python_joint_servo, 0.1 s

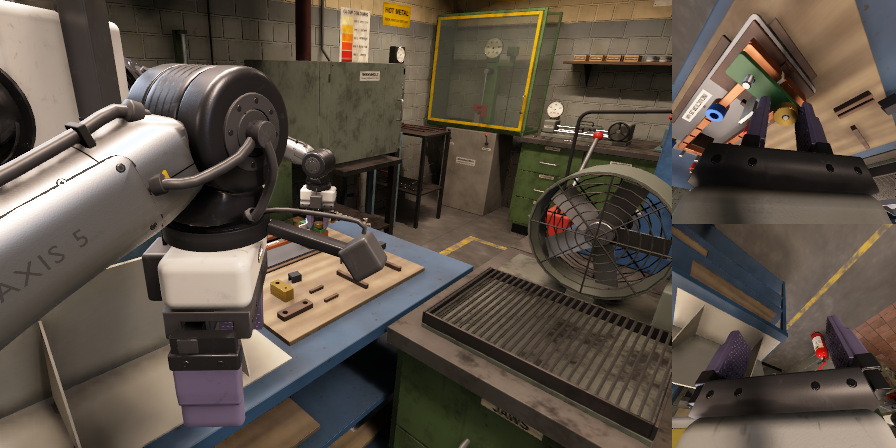R joints 37 72 -25 135 89 -110 54, 346 -357 299, 0 0 -100, 0 -100 0, 94. L joints 42 75 -64 102 74 -73 -73, 422 476 84, 0 0 -100, 99 -17 0, 33. Torso joints 429. Base. Camera 411 -615 510, 5 93 -37, 100 -5 3
right.servo_j([0.653, 1.253, -0.436, 2.350, 1.555, -1.918, 0.942])
right.gripper.move(0.094)
left.servo_j([0.735, 1.305, -1.117, 1.781, 1.289, -1.265, -1.273])
left.gripper.move(0.033)
torso.move(0.429)
base.move(0.000, 0.000, 0.000)

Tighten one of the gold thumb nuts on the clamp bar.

left.servo_j([0.710, 1.300, -1.085, 1.781, 1.282, -1.276, -0.812])
